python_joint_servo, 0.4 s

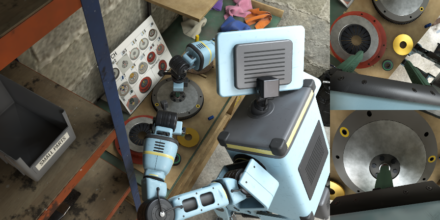R joints 129 23 -90 91 -85 92 -141, 536 -77 58, 0 0 -100, 50 -86 0, 0. L joints 151 59 -93 126 112 -79 5, 422 190 172, 15 -30 -94, -89 -45 0, 110. Torso joints 308. Base. Camera 89 724 1237, 31 -48 -82, -84 -55 0
right.servo_j([2.251, 0.394, -1.568, 1.594, -1.481, 1.609, -2.465])
right.gripper.move(0.000)
left.servo_j([2.636, 1.038, -1.617, 2.205, 1.957, -1.376, 0.094])
left.gripper.move(0.110)
torso.move(0.308)
base.move(0.000, 0.000, 0.000)

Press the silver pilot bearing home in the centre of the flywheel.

right.servo_j([2.241, 0.397, -1.573, 1.599, -1.490, 1.600, -2.465])
